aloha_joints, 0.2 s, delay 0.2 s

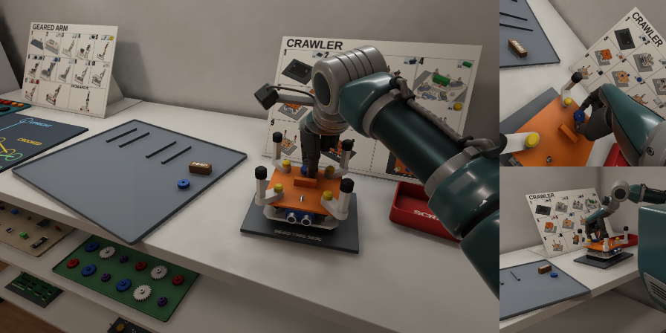R joints 89 32 -77 94 77 -68 21, 594 17 79, 1 0 -100, 74 67 1, 11, tips 14 29 124, 17 64 125, 6 45 63, -10 43 56, -22 42 51. Torso joints 554. Camera 171 -230 377, 62 59 -53, 68 -73 -1
[1.555, 0.558, -1.340, 1.644, 1.344, -1.182, 0.366, 0.11, 0.014, 0.029, 0.124, 0.017, 0.064, 0.125, 0.006, 0.045, 0.063, -0.010, 0.043, 0.056, -0.022, 0.042, 0.051, 0.554]

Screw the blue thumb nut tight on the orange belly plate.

[1.612, 0.451, -1.404, 1.713, 1.031, -1.505, 1.176, 0.00, 0.018, 0.044, 0.120, 0.017, 0.054, 0.122, 0.007, 0.045, 0.062, -0.010, 0.043, 0.056, -0.021, 0.041, 0.051, 0.550]
